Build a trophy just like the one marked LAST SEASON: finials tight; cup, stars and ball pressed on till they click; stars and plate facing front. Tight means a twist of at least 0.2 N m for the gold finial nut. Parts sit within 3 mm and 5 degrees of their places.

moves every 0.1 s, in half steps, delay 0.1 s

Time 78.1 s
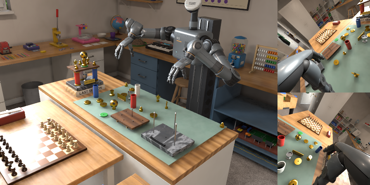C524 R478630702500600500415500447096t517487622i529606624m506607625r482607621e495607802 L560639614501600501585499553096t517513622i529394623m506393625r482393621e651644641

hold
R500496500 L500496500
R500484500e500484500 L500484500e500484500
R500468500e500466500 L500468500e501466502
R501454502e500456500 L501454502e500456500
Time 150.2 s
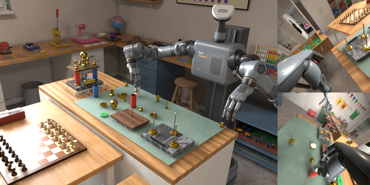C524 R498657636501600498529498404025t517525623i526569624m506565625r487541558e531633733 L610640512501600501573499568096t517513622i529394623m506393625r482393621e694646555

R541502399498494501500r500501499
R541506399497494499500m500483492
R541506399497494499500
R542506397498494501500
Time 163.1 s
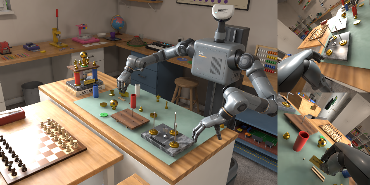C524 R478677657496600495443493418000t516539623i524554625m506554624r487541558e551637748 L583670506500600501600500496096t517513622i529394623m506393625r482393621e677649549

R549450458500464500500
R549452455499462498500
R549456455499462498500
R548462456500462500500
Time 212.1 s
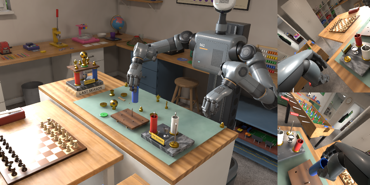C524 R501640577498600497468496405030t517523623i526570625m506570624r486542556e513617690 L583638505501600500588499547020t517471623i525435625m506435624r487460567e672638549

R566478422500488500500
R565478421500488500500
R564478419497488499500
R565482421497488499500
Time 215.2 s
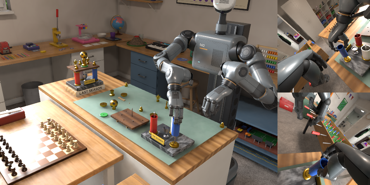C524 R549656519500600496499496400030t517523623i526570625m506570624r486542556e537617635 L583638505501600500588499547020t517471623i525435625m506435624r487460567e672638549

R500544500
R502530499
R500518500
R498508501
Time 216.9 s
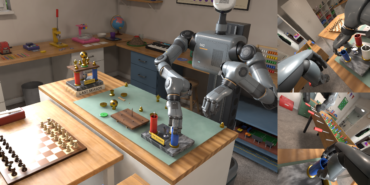C524 R549667519500600496499496400037t517520624i526573625m506574624r486542556e539621635 L583638505501600500588499547020t517471623i525435625m506435624r487460567e672638549

Rt500495500r500499505
Rr500499506
R500498500t500498500i500502500m500502500r500499505
R500488500t500494500i501506500m500506500r500499504
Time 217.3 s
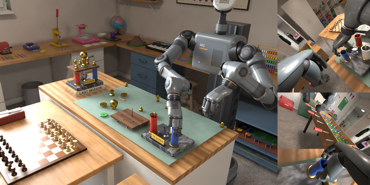C524 R549667519500600496499496400049t516514624i526579625m506579624r487540564e539621635 L583638505501600500588499547020t517471623i525435625m506435624r487460567e672638549

R499476503
R497454507500498500500r500500501
R494438513500496500500i500501500
R492436532500488500500r500500501
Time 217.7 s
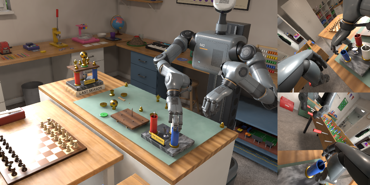C524 R549658520499600496500496400059t516509624i527584625m506585624r487540566e536618636 L583638505501600500588499547020t517471623i525435625m506435624r487460567e672638549

R485448553500480500500
R477468578502472499500e444496564
R472488595502468499500e442502579
R469502602502464499500
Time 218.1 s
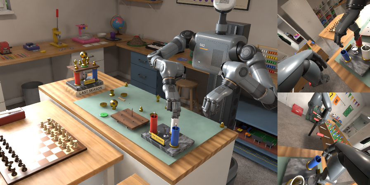C524 R544650536500600495519495402060t516509624i527584625m506585624r487540567e524618650 L583638505501600500588499547020t517471623i525435625m506435624r487460567e672638549

R470512604502462499500
R471522601502462499500
R471534598504464499500
R472544595504466499500
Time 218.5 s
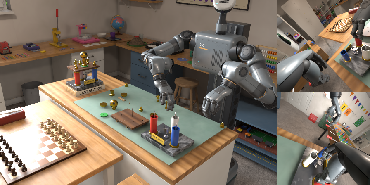C524 R537655558501600496546496411060t516509624i527584625m506585624r487540567e517621669 L583638505501600500588499547020t517471623i525435625m506435624r487460567e672638549

R474550594502466499500
R475556593502466499500
R474558591503466498500
R473556590502468499500
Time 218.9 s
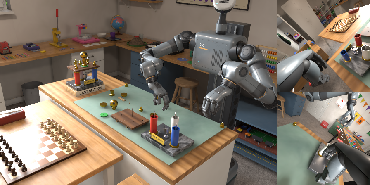C524 R532665576501600496564496423060t516509624i527584625m506585624r487540567e516623682 L583638505501600500588499547020t517471623i525435625m506435624r487460567e672638549

R474558591503468501500
R475558586503468501500
R479556577502472499500
R484548559502480499500
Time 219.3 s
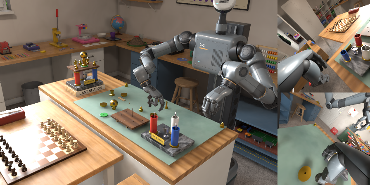C524 R527677595502600497581497441060t516509624i527584625m506585624r487540567e517625695 L583638505501600500588499547020t517471623i525435625m506435624r487460567e672638549

R488538539503486501500
R494524521
R497512507
R498506501500498500500
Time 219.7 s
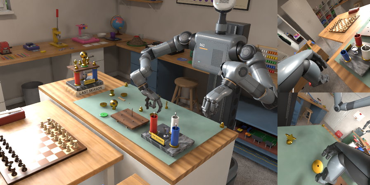C524 R525684602502600498585497448060t516509624i527584625m506585624r487540567e518626699 L583638505501600500588499547020t517471623i525435625m506435624r487460567e672638549

R500502500
hold
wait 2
R504506499t501503500i500499500m500499500
R506516498t501509500i500496500m500496500r500500498
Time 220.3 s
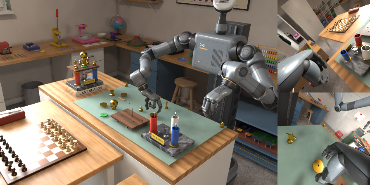C524 R525684602502600498586497449060t516509624i527584625m506585624r487540567e518626699 L583638505501600500588499547020t517471623i525435625m506435624r487460567e672638549

R506528498500502500500t500503500i500499500m500499500r500501500
R506536498t500499500e503510493
R505534497i500501500m500501500r500500501e502508492
R503526498t500502500i500497500m500497500
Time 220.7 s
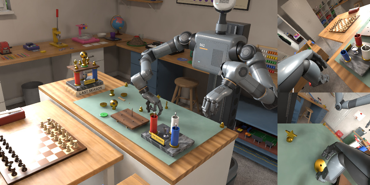C524 R526690602502600498585497448054t517513624i527583625m506583624r487541566e519628698 L583638505501600500588499547020t517471623i525435625m506435624r487460567e672638549

R502516499t500505500i500495500m500495500
R500506500
Rt500504500i500495500m500495500
Rt500504500i500495500m500495500
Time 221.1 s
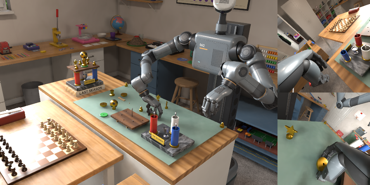C524 R527694601502600498585497448047t517515624i526579625m506579624r487540567e519629698 L583638505501600500588499547020t517471623i525435625m506435624r487460567e672638549

Ri500495500m500496500
Rt500500499i500499500m500501500
Rt500508499i500497500m500498500r500500499
Rt501516498i500494499m500494499r500500497
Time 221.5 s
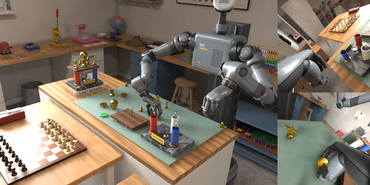C524 R527694601502600498585497448043t517516624i526576625m506576624r487540567e519629698 L583638505501600500588499547020t517471623i525435625m506435624r487460567e672638549

Rt502520496i499490498m500491497
R500496500r500500497
R500490500t502520496i499488498m500489497r500500497
R503478493500502500500r500500497
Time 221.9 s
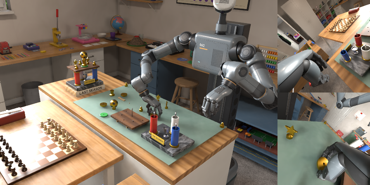C524 R527694601502600498585497448040t517519623i526575625m506575624r487540564e519629698 L583638505501600500588499547020t517471623i525435625m506435624r487460567e672638549

R507464486500504500500m500490498r500500497
R513452470500508500500
R521446452500512500500r500501497
R530440437500516500500
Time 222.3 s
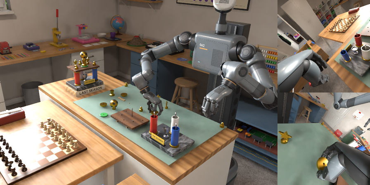C524 R529685596502600498583497444040t517518623i526575625m506575624r487540560e518627695 L583638505501600500588499547020t517471623i525435625m506435624r487460567e672638549

R533438427500520500500
R536438424500520500500r500501498
R536438424500520500500
R534436425500522500500
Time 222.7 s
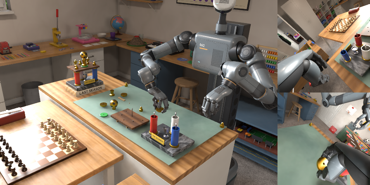C524 R535673582502600498575498434040t517518623i526575625m506575624r487542557e517626686 L583638505501600500588499547020t517471623i525435625m506435624r487460567e672638549

R536436424500522500500
R536440424498522501500
R536442424498522501500
R536450424497520499500e511478433
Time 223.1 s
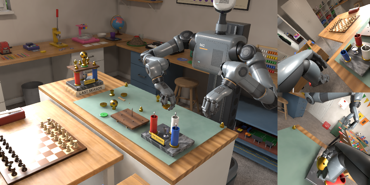C524 R544657563501600499561498421040t517518623i526575625m506575624r487542556e518622668 L583638505501600500588499547020t517471623i525435625m506435624r487460567e672638549

R533464427497520499500e515480435
R527482439498516501500e516488448
R521496455498512501500
R511502476
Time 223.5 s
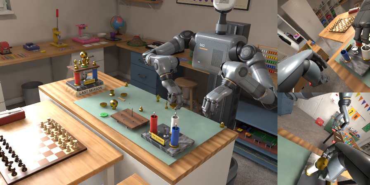C524 R550651550501600498551498414040t517518623i526575625m506575624r487542556e520619658 L583639505501600500588499547020t517471623i525435625m506435624r487460567e672638549

R503502491499504498500
hold
R501502502498500501500
hold
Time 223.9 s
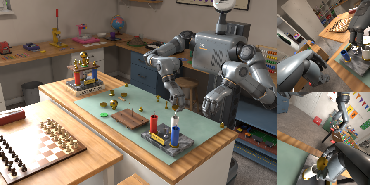C524 R552651546501600498548497412040t517518623i526575625m506575624r487542556e522619655 L583638505501600500588499547020t517471623i525435625m506435624r487460567e672638549

R500500500
hold
hold
R498504501
R498512501
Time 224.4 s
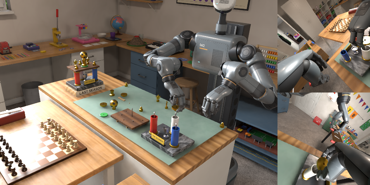C524 R552651546501600497548497412040t517518623i526575625m506575624r487542556e522619655 L583638505501600500588499547020t517471623i525435625m506435624r487460567e672638549

R498518501499500498500
R498518501
R498516501
R500514500
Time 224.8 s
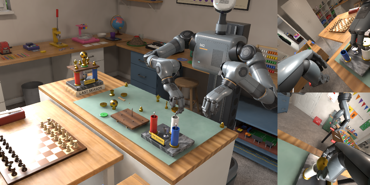C524 R551655546502600497548497412040t517518623i526575625m506575624r487542556e522621656 L583638505501600500588499547020t517471623i525435625m506435624r487460567e672638549

R500510500
R500504500
hold
hold
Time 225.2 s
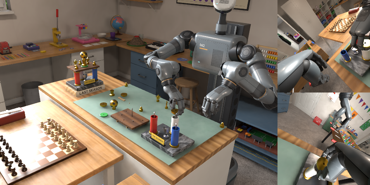C524 R551657546502600497548496413040t517518623i526575625m506575624r487542556e522622656 L583638505501600500588499547020t517471623i525435625m506435624r487460567e672638549

R500508500
R500516500
R500524500
R500528500
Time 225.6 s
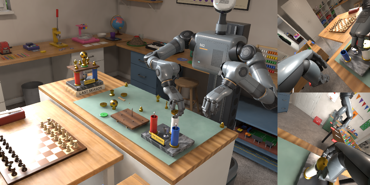C524 R551659546502600497548497413040t517518623i526575625m506575624r487542556e523622656 L583638505501600500588499547020t517471623i525435625m506435624r487460567e672638549

R501524502
R501516502
R500508500
R500504500t501515497i499492498m500493498r500501500
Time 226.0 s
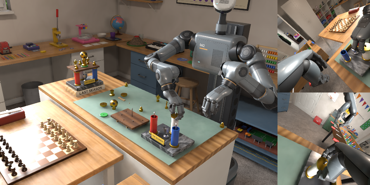C524 R551664546502600497548497413040t517518623i526575625m506575624r487542556e523625656 L583638505501600500588499547020t517471623i525435625m506435624r487460567e672638549

R500504500t500505500i500497500m500497500r500501500
Rt500499500i500501500m500501500r500499500
Rt500499500i500501500r500499500
R498502501t500499500i500502500m500502500
R498498501t500498500i500502500m500502500
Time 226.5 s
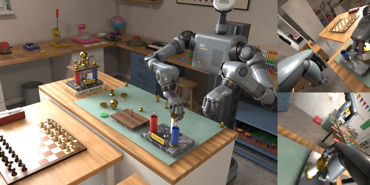C524 R551664546502600497548496413044t517516624i526577625m506576624r487542556e524625657 L583638505501600500588499547020t517471623i525435625m506435624r487460567e672638549

R500496500t500495500i501506500m500506500r500500502
R500496500t500493500i501507500m500507500r500499505
Rt500495500m500505500r500499505
Ri500502500r500499506
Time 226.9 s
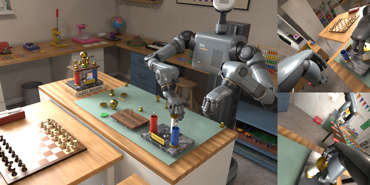C524 R551664546502600497548496413056t516511624i527583625m506583624r487541560e523625657 L583638505501600500588499547020t517471623i525435625m506435624r487460567e672638549

Rr500499505
R501498502m500501500r500500504
R501488502
R498476501
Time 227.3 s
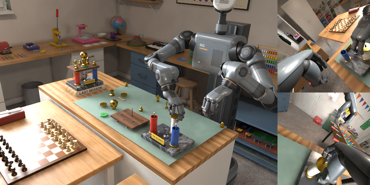C524 R551663546502600497548496413058t516509624i527584625m506584624r487540566e523624657 L583638505501600500588499547020t517471623i525435625m506435624r487460567e672638549

R492460506500502500500r500500501
R483448514502506499500
R465452530502514499500
R449466546500518500500
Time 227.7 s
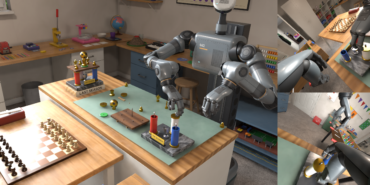C524 R548654548502600497545497411059t516509624i527584625m506585624r487541567e520621660 L583639505501600500588499547020t517471623i525435625m506435624r487460567e672638549

R432486557500524500500
R423502565500526500500
R422514566502528499500e482498582
R420520567503528501500
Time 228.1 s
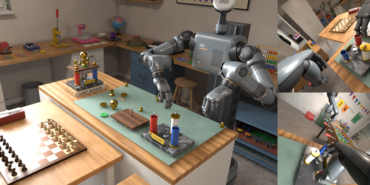C524 R535652560501600496530496405059t516509624i527584625m506585624r487541567e516621672 L583638505501600500588499547020t517471623i525435625m506435624r487460567e672638549

R420520567501528502500
R420520567500528500500
R422520566502528499500
R422520566502528499500
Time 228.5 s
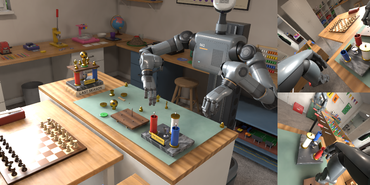C524 R515656576501600496506496400059t516509624i527584625m506585624r487541567e515621694 L583638505501600500588499547020t517471623i525435625m506435624r487460567e672638549

R420520567500528500500
R420520567501528502500
R420520567501528502500
R420520567502528499500
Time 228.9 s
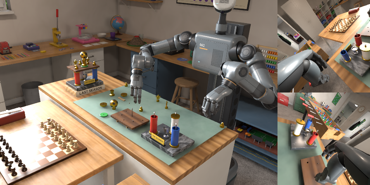C524 R499660590500600497487497401059t516509624i527584625m506585624r487541567e516620704 L583638505501600500588499547020t517471623i525435625m506435624r487460567e672638549

R420522567502528499500
R420520567501528502500
R422520566501528502500
R422520566500528500500
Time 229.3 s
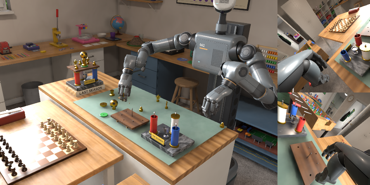C524 R481665605500600497466497406059t516509624i527584625m506585624r487541567e519617715 L583638505501600500588499547020t517471623i525435625m506435624r487460567e672638549

R420520567500530500500e508486526
R420522567500528500500
R422524566501528502500
R425532564501528502500
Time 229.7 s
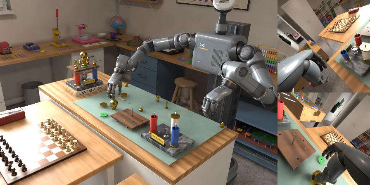C524 R464670620500600497446498416059t516509624i527584625m506585624r487541567e521615720 L583638505501600500588499547020t517471623i525435625m506435624r487460567e672638549

R431540558500524500500
R441548549500520500500
R457546536501516502500
R474538522501510502500
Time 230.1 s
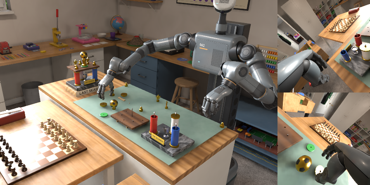C524 R449679633500600497431498427059t516509624i527584625m506585624r487541567e522617721 L583638505501600500588499547020t517471623i525435625m506435624r487460567e672638549

R488524511
R496512505500502500500
R498504501
hold
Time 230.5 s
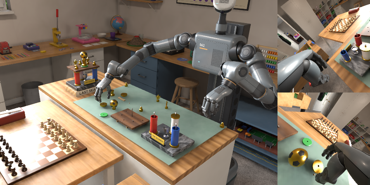C524 R445685636500600498428498431059t516509624i527584625m506585624r487541567e522620720 L583638505501600500588499547020t517471623i525435625m506435624r487460567e672638549

hold
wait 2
R499506498501500502500t501503500i500499500m500499500
R498516497t501508500i500497500m500497500r500500498
R497528495t500503500i500499500m500499500r500499500
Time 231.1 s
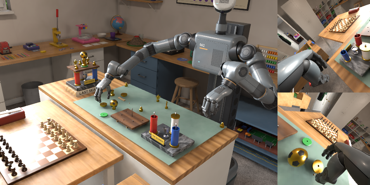C524 R444686636499600498428498431057t517511624i527584625m506584624r487541567e522621719 L583638505501600500588499547020t517471623i525435625m506435624r487460567e672638549

R497536495t500498500
R496534498r500500501
R499526498t500502500i500497500m500497500
R500516500t500505500i500495500m500495500
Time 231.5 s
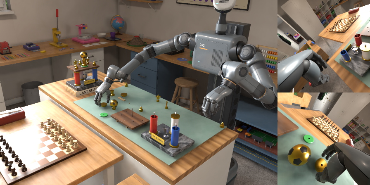C524 R444693635499600498428498431055t517511624i527583625m506583624r487540567e523625716 L583638505501600500588499547020t517471623i525435625m506435624r487460567e672638549

Rm500495500
R500504500t500499500i500495500m500495500
Rt500499500i500495500m500495500
Ri500495500m500495500
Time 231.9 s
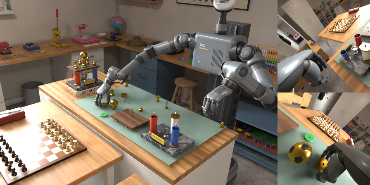C524 R444694635499600498428498431048t517513624i526578625m506578625r487540567e523625715 L583638505501600500588499547020t517471623i525435625m506435624r487460567e672638549

R498502501i499495500m500495500
Ri499495500m500495500
Ri499494500m500495500
Ri499494500m500495500
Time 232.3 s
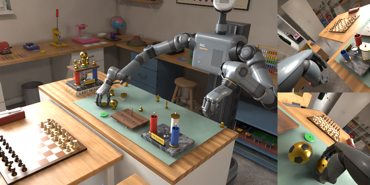C524 R444694635499600498428498431044t517510624i526571625m506571625r487540567e523625715 L583638505501600500588499547020t517471623i525435625m506435624r487460567e672638549

R500496500t500506500i500498500m500499500
R500490500t501514499i500496499m500497499r500500498
R502474499t501522497i499493497m500494497r500500497
R506458494499498503500t501522497i499490497m500491496r500500497
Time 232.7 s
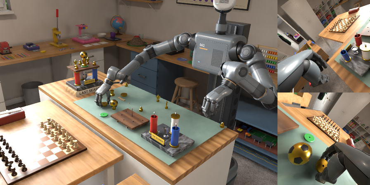C524 R444694635499600498428498431042t517511624i526569625m506570625r487540566e523625716 L583638505501600500588499547020t517471623i525435625m506435624r487460567e672638549

R513440487500494500500t501523496i499487497m500488496r500500497
R520428480500490500500r500500497
R533428463500484500500r500500497e488462508
R546438450500478500500t502522497r500500497
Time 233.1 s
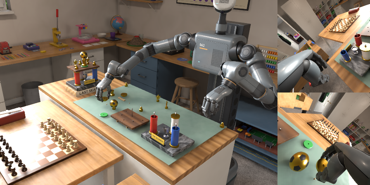C524 R446681632498600498431497428040t516513624i526569625m506569624r487540562e522620719 L583638505501600500588499547020t517471623i525435625m506435624r487460567e672638549

R554450437500474500500
R562464430501470497500r500501497
R568474426501468497500
R569476423500468500500
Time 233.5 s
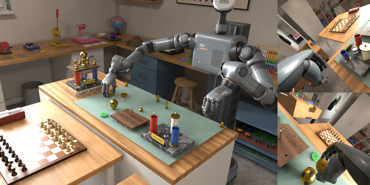C524 R458670619499600498446498416040t516513624i525569625m506569624r487541559e519616717 L583638505501600500588499547020t517471623i525435625m506435624r487460567e672638549

R569478423500468500500t503523496r500501499
R570478425499468498500
R570476425499468498500
R569476423500468500500
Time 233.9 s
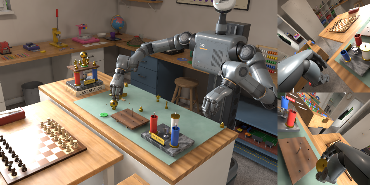C524 R475664600499600498471497404040t517513624i525569625m506569624r487542557e516618706 L583638505501600500588499547020t517471623i525435625m506435624r487460567e672638549

R569478423500466500500
R569478423500466500500
R567478424500468500500
R570476425500468500500e493494432
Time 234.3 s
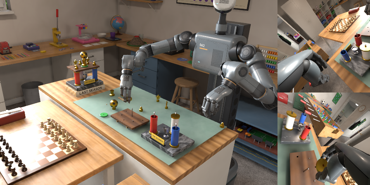C524 R491659583499600498497498400040t517513624i525569625m506569624r487542557e514619692 L583638505501600500588499547020t517471623i525435625m506435624r487460567e672638549

R570478425499468498500
R569476423499468498500
R569476423500468500500
R568478426500468500500
